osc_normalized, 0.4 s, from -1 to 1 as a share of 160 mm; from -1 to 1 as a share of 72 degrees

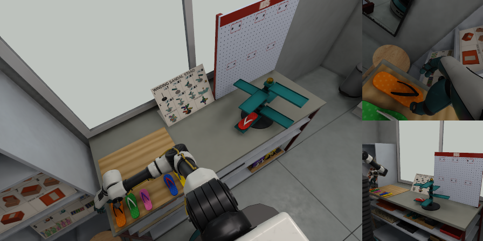R 413 -490 101, 0 0 -100, 100 6 0, 66, tips 15 6 124, 24 87 125, 6 87 125, -10 40 66, -21 39 59. Base. Camera 62 -114 1025, -17 -59 -79, -90 42 -12

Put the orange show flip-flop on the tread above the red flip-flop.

[0.006, -0.010, -0.173, 0.000, 0.000, 0.000, -0.10, 0.000, 0.049, 0.001, -0.001, -0.051, 0.002, 0.000, -0.049, -0.001, 0.000, 0.000, 0.000, 0.000, 0.000, 0.000, 0.000, 0.000, 0.000]
